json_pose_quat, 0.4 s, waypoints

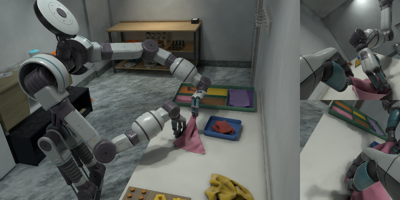R 653 146 23, -6 -10 -99, 49 86 -12, 6, tips 21 45 154, 30 72 154, 6 72 154. L 756 208 144, -7 -61 -79, 9 78 -61, 0, tips 19 -54 150, 28 -68 154, 6 -67 153. Base. Camera 842 -1306 1024, -21 87 -45, 98 20 -7
{"right": {"position": [0.653, 0.146, 0.023], "rotation": [0.016, -0.257, -0.964, 0.058], "gripper": 0.006, "thumb": [0.021, 0.045, 0.154], "index": [0.030, 0.072, 0.154], "middle": [0.006, 0.072, 0.154]}, "left": {"position": [0.756, 0.208, 0.144], "rotation": [0.018, -0.052, -0.944, 0.324], "gripper": 0.000, "thumb": [0.019, -0.054, 0.150], "index": [0.028, -0.068, 0.154], "middle": [0.006, -0.067, 0.153]}, "base": [0.000, 0.000, 0.000]}

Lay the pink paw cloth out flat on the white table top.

{"right": {"position": [0.653, 0.147, 0.020], "rotation": [0.003, -0.257, -0.966, 0.003], "gripper": 0.004, "thumb": [0.021, 0.046, 0.153], "index": [0.030, 0.070, 0.154], "middle": [0.006, 0.071, 0.154]}, "left": {"thumb": [0.025, -0.076, 0.140], "index": [0.029, -0.050, 0.146], "middle": [0.006, -0.060, 0.149]}}
